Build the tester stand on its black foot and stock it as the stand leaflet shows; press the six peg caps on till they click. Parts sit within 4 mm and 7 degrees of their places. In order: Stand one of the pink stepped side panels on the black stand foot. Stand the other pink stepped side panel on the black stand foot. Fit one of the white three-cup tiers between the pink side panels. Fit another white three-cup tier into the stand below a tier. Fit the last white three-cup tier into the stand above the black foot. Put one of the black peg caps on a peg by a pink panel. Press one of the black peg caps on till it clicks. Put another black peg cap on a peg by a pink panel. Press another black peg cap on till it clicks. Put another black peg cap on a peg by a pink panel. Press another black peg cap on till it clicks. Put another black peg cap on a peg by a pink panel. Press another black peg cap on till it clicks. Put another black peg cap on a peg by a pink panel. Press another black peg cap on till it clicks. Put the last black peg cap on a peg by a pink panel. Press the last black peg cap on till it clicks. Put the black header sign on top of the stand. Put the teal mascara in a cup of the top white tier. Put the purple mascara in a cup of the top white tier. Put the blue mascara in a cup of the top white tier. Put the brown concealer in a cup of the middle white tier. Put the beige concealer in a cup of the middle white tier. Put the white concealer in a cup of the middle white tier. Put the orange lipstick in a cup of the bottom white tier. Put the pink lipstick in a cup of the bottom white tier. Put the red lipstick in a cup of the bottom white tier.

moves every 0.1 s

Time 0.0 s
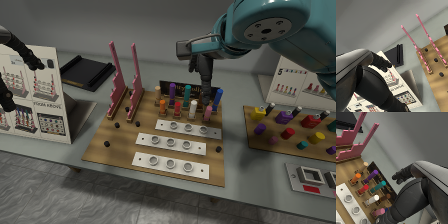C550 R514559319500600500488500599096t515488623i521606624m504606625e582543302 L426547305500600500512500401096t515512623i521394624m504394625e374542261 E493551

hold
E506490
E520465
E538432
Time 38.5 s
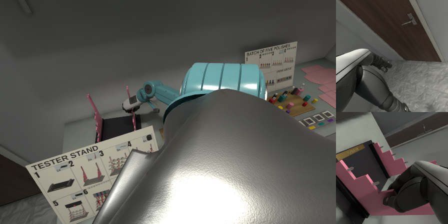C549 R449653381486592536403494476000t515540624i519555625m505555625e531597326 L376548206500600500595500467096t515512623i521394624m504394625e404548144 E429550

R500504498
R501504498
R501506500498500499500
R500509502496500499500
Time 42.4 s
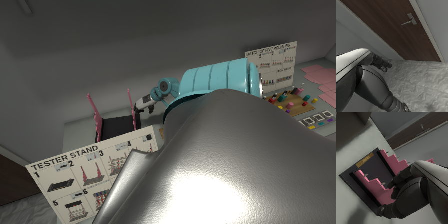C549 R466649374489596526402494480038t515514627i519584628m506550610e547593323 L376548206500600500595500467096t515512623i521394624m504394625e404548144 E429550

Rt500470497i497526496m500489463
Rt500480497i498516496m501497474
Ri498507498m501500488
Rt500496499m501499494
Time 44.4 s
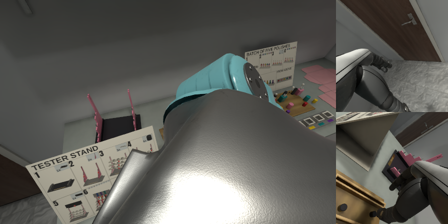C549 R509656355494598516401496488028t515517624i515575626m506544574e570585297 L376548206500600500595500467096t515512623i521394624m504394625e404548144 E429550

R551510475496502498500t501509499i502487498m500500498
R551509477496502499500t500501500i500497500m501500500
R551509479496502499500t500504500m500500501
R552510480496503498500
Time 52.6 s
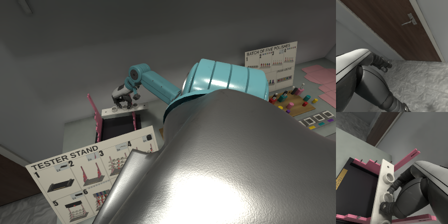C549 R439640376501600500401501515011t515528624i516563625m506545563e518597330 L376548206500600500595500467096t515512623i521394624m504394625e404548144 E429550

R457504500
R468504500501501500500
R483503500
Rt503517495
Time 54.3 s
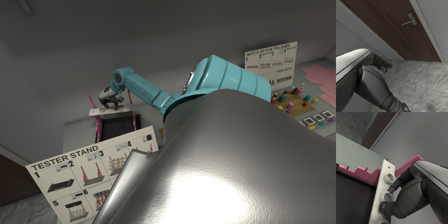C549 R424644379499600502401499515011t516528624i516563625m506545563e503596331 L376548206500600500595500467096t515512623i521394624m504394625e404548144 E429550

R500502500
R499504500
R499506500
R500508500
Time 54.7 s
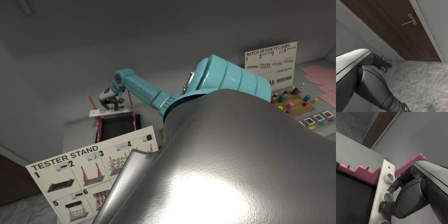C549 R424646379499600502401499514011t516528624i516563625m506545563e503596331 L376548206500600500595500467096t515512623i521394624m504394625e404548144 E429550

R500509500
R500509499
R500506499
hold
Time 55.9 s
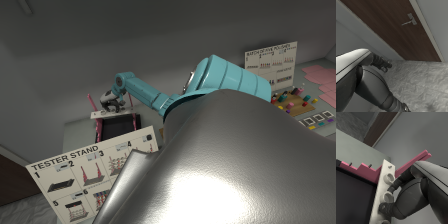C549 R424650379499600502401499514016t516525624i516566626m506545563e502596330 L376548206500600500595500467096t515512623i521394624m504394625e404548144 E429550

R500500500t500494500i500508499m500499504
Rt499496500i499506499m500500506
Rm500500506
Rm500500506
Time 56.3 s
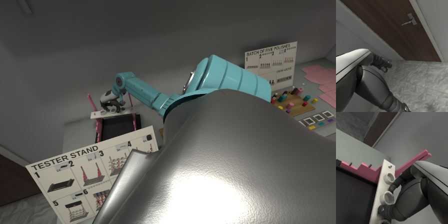C549 R424650379499600502401499514023t516521624i515573625m506544570e502596330 L376548206500600500595500467096t515512623i521394624m504394625e404548144 E429550

R500495500m500499505
R500487500m500500502
R506482499500499499500m500500502
R517481495500497499500
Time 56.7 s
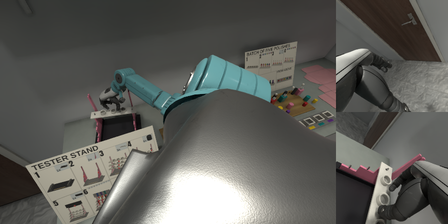C549 R426644379500600502401499513023t515521624i515573625m506544573e504596331 L376548206500600500595500467096t515512623i521394624m504394625e404548144 E429550

R531487491500495500500
R543498488500492500500m500500501
R550506487499491500500
R551508486499491500500
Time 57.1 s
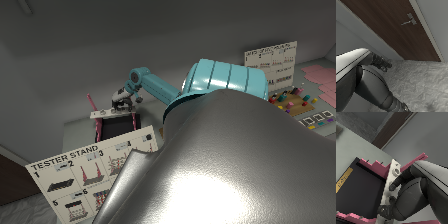C549 R444643373499600502400499502023t515521624i515573625m506544574e520597329 L376548206500600500594500467096t515512623i521394624m504394625e404548144 E429550

R551508487499491500500e542500487
R552508487499491499500e539499486
R553509486499490499500
R553510486499490499500
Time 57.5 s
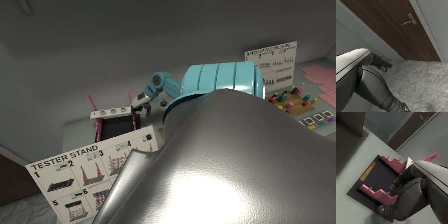C549 R469647367499600502401499487023t515521624i515573625m506544574e542596322 L376548206500600500595500467096t515512623i521394624m504394625e404548144 E429550

R553510487500491500500
R554510487500491500500
R554509486499491499500
R553507485499491499500
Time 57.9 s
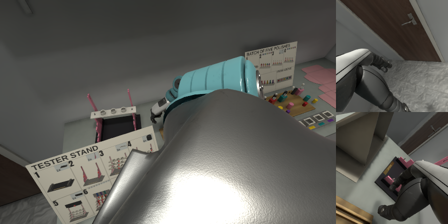C549 R489650362499600502403499475023t515521624i515573625m506544574e553593316 L376548206500600500595500467096t515512623i521394624m504394625e404548144 E429550

R552506485499490499500
R552507485499490499500
R551508486500491499500
R553509486500491499500
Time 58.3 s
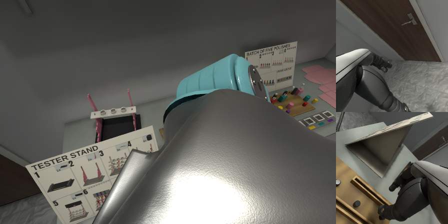C549 R511653355499600501407500462023t515521624i515573625m506544574e563588308 L376548206500600500595500467096t515512623i521394624m504394625e404548144 E429550

R554509487499491499500
R554509487499491500500
R553509487500490500500
R553508486500490499500
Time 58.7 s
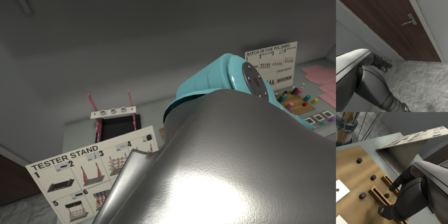C549 R536657349499600501414500448023t515521624i515573625m506544574e571582302 L376548206500600500595500467096t515512623i521394624m504394625e404548144 E429550

R553506486500491499500
R552506486499491499500
R550510487499491499500
R548515487500492499500
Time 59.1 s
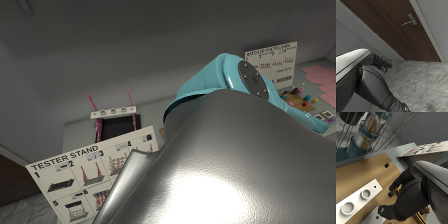C549 R555661344500600500421500439023t515521624i515573625m506544574e574579301 L376548206500600500595500467096t515512623i521394624m504394625e404548144 E429550

R539518489500493499500
R526518493500495499500
R512513497
R504506499
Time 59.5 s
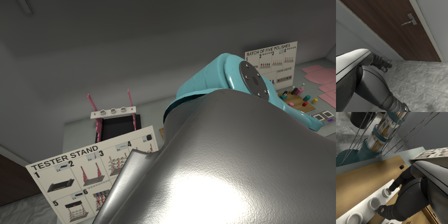C549 R565667341500600500424500435023t515521624i515573625m506544574e572580303 L376548206500600500595500467096t515512623i521394624m504394625e404548144 E429550

hold
hold
hold
R500507500
R501514499
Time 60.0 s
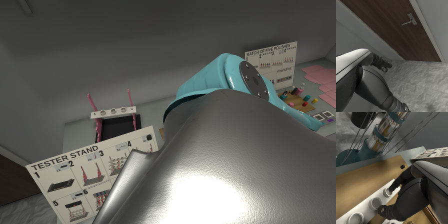C549 R565668341500600500424500435023t515521624i515573625m506544574e572580303 L376548206500600500595500467096t515512623i521394624m504394625e404548144 E429550

R501520500
R502523500
R501520500
R500514499
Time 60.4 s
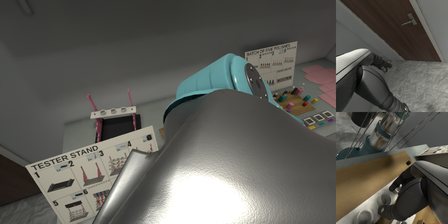C549 R566677341500600500424500435023t515521624i515573625m506544574e566585308 L376548206500600500595500467096t515512623i521394624m504394625e404548144 E429550

R500507499
hold
hold
Rt500503500i500498500
Rt500505500i500496500
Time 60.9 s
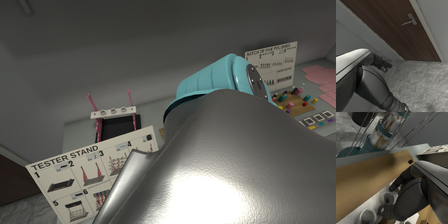C549 R566678340500600500424500435022t516521624i515573625m506544574e565586308 L376548206500600500595500467096t515512623i521394624m504394625e404548144 E429550

hold
Rt500504500i500496500
Rt500504500i500496500
Ri500496500
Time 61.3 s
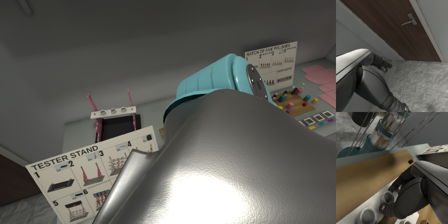C549 R566678340500600500424500435015t516526624i515568625m506544574e565586308 L376548206500600500595500467096t515512623i521394624m504394625e404548144 E429550

Rt499504500i500496500
Rt499499500i500499500
Rt500506499i501495499
Rt501512497i502489497m500500497
Rt501517495i502484495
Rt501516495m500500497
Rt501516495i502484495m500500497
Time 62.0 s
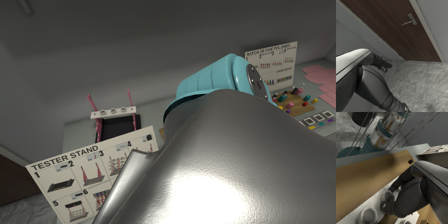C549 R566678340500600500424500435010t515530624i515565625m506544571e565586308 L376548206500600500595500467096t515512623i521394624m504394625e404548144 E429550

Rm500500497
Rm500500497
Rm500500497
R501496500
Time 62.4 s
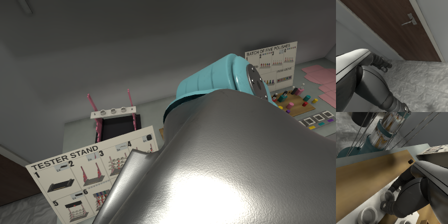C549 R566678340500600500424500435010t515530624i515565625m506544567e565586308 L376548206500600500595500467096t515512623i521394624m504394625e404548144 E429550

R501488500t502516495m500500497
R496481501
R488476502m500500497
R476474506500501500500
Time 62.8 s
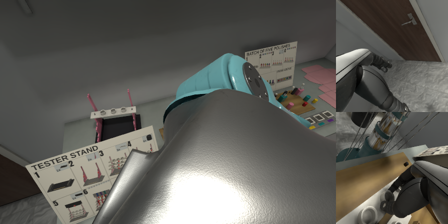C549 R563671341501600500424501435010t516530624i515565625m507544564e570582304 L376548206500600500595500467096t515512623i521394624m504394625e404548144 E429550

R465475511500502501500
R458476514500502501500
R455476515500502500500
R454475515500502500500
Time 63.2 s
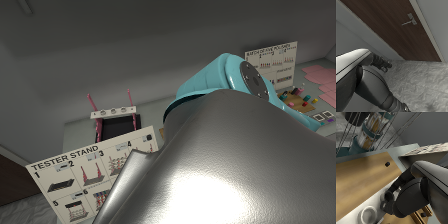C549 R547661346501600501423501437010t516530624i515565625m507544563e572580303 L376548206500600500595500467096t515512623i521394624m504394625e404548144 E429550

R454475515499502501500
R453476514499502501500
R451479512500502501500
R449481509500502501500
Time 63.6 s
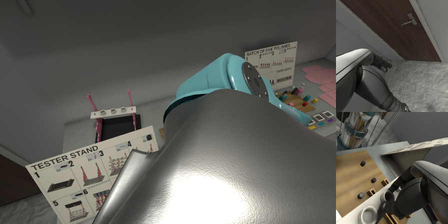C549 R527651352501600500421501439010t516530624i515565625m507544563e569581309 L376548206500600500595500467096t515512623i521394624m504394625e404548144 E429550

R448482508500502501500
R447484507500502500500
R447487506500502500500
R446489504500502501500
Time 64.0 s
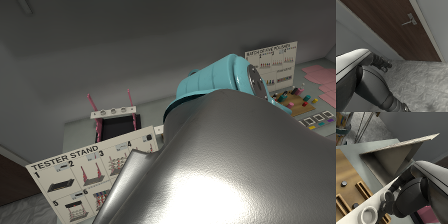C549 R505644355501600500419501441010t516530624i515565625m507544563e563584317 L376548206500600500595500467096t515512623i521394624m504394625e404548144 E429550

R444491502500502501500
R443493499500502501500
R444494497500502500500
R445496494500503501500
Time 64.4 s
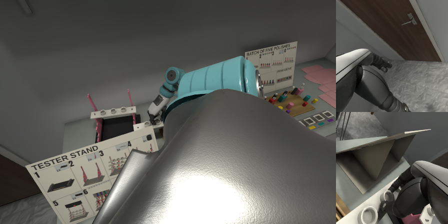C549 R481641355501600500417501444010t516530624i515565625m507544563e551588325 L376548206500600500595500467096t515512623i521394624m504394625e404548144 E429550

R446498491
R447499489500502501500
R448500488500502500500
R448501490500502500500
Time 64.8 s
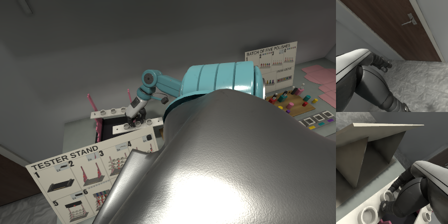C549 R459641351501600500416501446010t516530624i515565625m507544563e537591331 L376548206500600500595500467096t515512623i521394624m504394625e404548144 E429550

R447503494501502501500
R448506501501502501500
R452510509500502501500
R459515520
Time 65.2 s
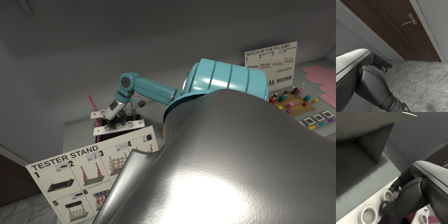C549 R437644351501600500414501449010t516530624i515565625m507544563e518594334 L376548206500600500595500467096t515512623i521394624m504394625e404548144 E429550

R468521529500501501500
R479520531
R490513525
R497506516
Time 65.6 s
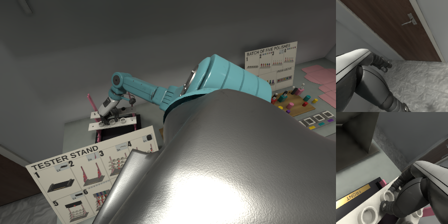C549 R427651363500600499414500449010t516530624i515565625m507544563e501591336 L376548206500600500595500467096t515512623i521394624m504394625e404548144 E429550

R500502507
hold
hold
R500501503
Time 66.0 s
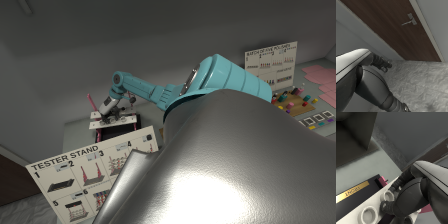C549 R427652365500600500414500449010t516530624i515565625m507544563e500590336 L376548206500600500595500467096t515512623i521394624m504394625e404548144 E429550

R500502505
R500502507
R500503508500500501500
R500503507
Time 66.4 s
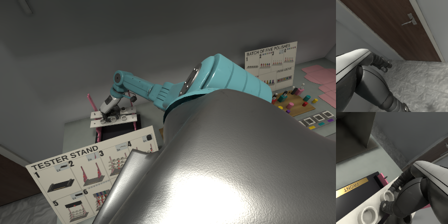C549 R427653368499600500414499449010t516530624i515565625m507544563e497589337 L376548206500600500595500467096t515512623i521394624m504394625e404548144 E429550

R500504503
R499502501
hold
hold
hold
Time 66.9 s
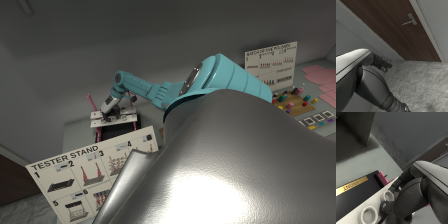C549 R427654368499600500414499449010t516530624i515565625m507544563e496589337 L376548206500600500595500467096t515512623i521394624m504394625e404548144 E429550

R501501500
hold
R500503500
R500505500
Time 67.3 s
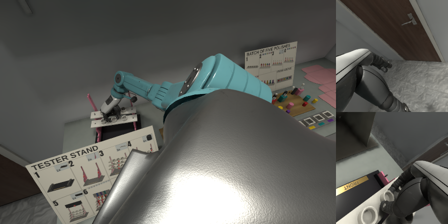C549 R427654368499600500414499449010t516530624i515565625m507544563e496589337 L376548206500600500595500467096t515512623i521394624m504394625e404548144 E429550

R500506500
R500507499
R500508500
R500507500
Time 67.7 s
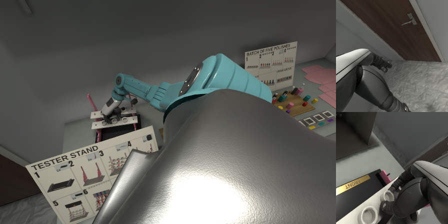C549 R427657368499600500414499449010t516530624i515565625m507544563e495589336 L376548206500600500595500467096t515512623i521394624m504394625e404548144 E429550

R500504500
hold
hold
hold
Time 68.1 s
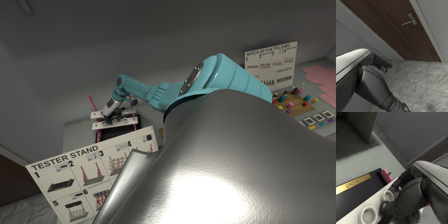C549 R427658368499600500414499449010t516529624i515566625m507544563e494589336 L376548206500600500595500467096t515512623i521394624m504394625e404548144 E429550

Rt501508498i501492498
Rt499500500i500499500
Rt500499500i500501500
Rt500499500i500502500
Rt500498500i500502500
Rt500498500i500502500
Rt500494500i500505500m500499504
Ri500504500m500500506
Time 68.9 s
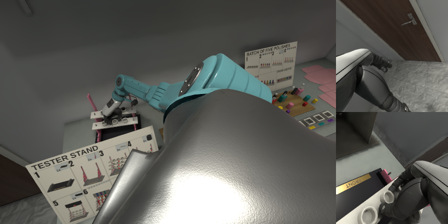C549 R427658368499600500414499449018t515524624i515571625m507543565e494589336 L376548206500600500595500467096t515512623i521394624m504394625e404548144 E429550

Rm500500506
Rt500498500m500500506
R500496500m500500505
R501489500m500500504
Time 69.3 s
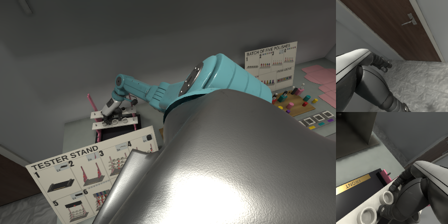C549 R427657368499600500414499449021t515521624i515573625m507543572e495589336 L376548206500600500595500467096t515512623i521394624m504394625e404548144 E429550

R507482501501503500500
R516477503501508499500
R525479503501513499500
R531486504500517499500
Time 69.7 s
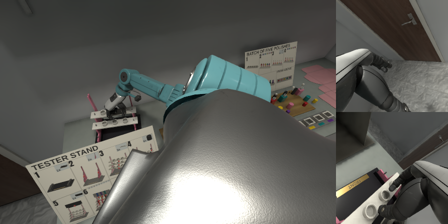C549 R435649369501600502408501462022t515521624i515573625m507543574e508591337 L376548206500600500594500467096t515512623i521394624m504394625e404548144 E429550

R534492504500519499500e545507492
R534495505501519498500
R533497505501519498500
R532497506501519499500
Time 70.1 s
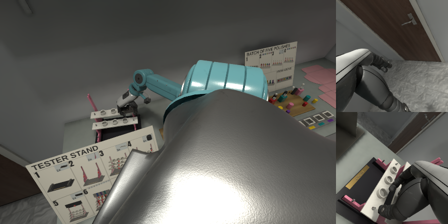C549 R451646372503600503400504492022t515521624i515573625m507543574e529593332 L376548206500600500595500467096t515512623i521394624m504394625e404548144 E429550

R532497506501519499500
R532496505501519498500
R531496504501519498500
R531496503501520498500
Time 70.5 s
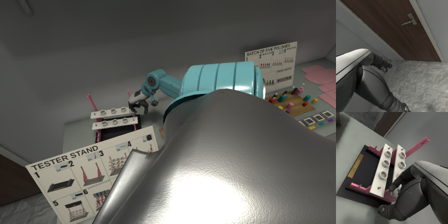C549 R463645373506600503402506517022t515521624i515573625m507543574e539593328 L376548206500600500595500467096t515512623i521394624m504394625e404548144 E429550

R531496502501519498500
R531497502501519498500
R532498502501519498500
R532498502501519498500e514506475
